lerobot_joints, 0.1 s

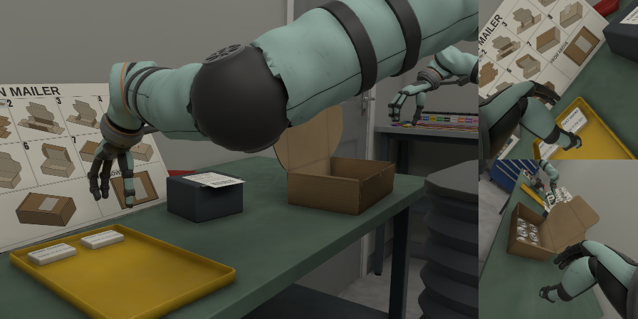R joints 15 61 6 89 132 -97 -29, 438 -398 167, 9 18 -98, 45 87 21, 44, tips 13 11 105, 18 68 105, 4 67 105. L joints 30 58 -24 87 68 -70 44, 547 401 84, -1 -1 -100, -100 -5 1, 67, tips 13 1 104, 18 -79 105, 4 -79 105. Torso joints 320. Base. Camera -114 760 276, 70 -69 -18, -70 -71 0
{"right_j1.pos": 15.1, "right_j2.pos": 60.7, "right_j3.pos": 6.0, "right_j4.pos": 89.4, "right_j5.pos": 132.0, "right_j6.pos": -97.1, "right_j7.pos": -29.5, "right_grip.pos": 55, "right_thumb_x.pos": 12.7, "right_thumb_y.pos": 10.6, "right_thumb_z.pos": 104.8, "right_index_x.pos": 17.8, "right_index_y.pos": 67.5, "right_index_z.pos": 105.1, "right_middle_x.pos": 3.6, "right_middle_y.pos": 67.3, "right_middle_z.pos": 105.1, "left_j1.pos": 30.0, "left_j2.pos": 58.5, "left_j3.pos": -23.7, "left_j4.pos": 87.4, "left_j5.pos": 68.1, "left_j6.pos": -69.7, "left_j7.pos": 44.1, "left_grip.pos": 84, "left_thumb_x.pos": 12.8, "left_thumb_y.pos": 0.8, "left_thumb_z.pos": 104.3, "left_index_x.pos": 17.7, "left_index_y.pos": -78.8, "left_index_z.pos": 105.5, "left_middle_x.pos": 3.6, "left_middle_y.pos": -79.4, "left_middle_z.pos": 105.1, "t1.pos": 319.9, "forward.pos": 0.0, "left.pos": 0.0, "turn_left.pos": 0.0}

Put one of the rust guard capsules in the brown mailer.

{"right_j1.pos": 14.9, "right_j2.pos": 60.7, "right_j3.pos": 6.2, "right_j4.pos": 89.6, "right_j5.pos": 132.1, "right_j6.pos": -97.1, "right_j7.pos": -29.5, "right_grip.pos": 54, "right_thumb_x.pos": 12.7, "right_thumb_y.pos": 10.7, "right_thumb_z.pos": 104.8, "right_index_x.pos": 18.5, "right_index_y.pos": 67.6, "right_index_z.pos": 104.9, "right_middle_x.pos": 3.6, "right_middle_y.pos": 67.0, "right_middle_z.pos": 105.0, "left_j1.pos": 32.4, "left_j2.pos": 56.5, "left_j3.pos": -24.3, "left_j4.pos": 80.2, "left_j5.pos": 67.8, "left_j6.pos": -66.4, "left_j7.pos": 38.3, "left_grip.pos": 83, "left_thumb_x.pos": 12.5, "left_thumb_y.pos": 0.9, "left_thumb_z.pos": 104.1, "left_index_x.pos": 17.3, "left_index_y.pos": -79.4, "left_index_z.pos": 105.5, "left_middle_x.pos": 3.5, "left_middle_y.pos": -79.5, "left_middle_z.pos": 105.1, "t1.pos": 319.9, "forward.pos": 0.0, "left.pos": 0.0, "turn_left.pos": 0.0}
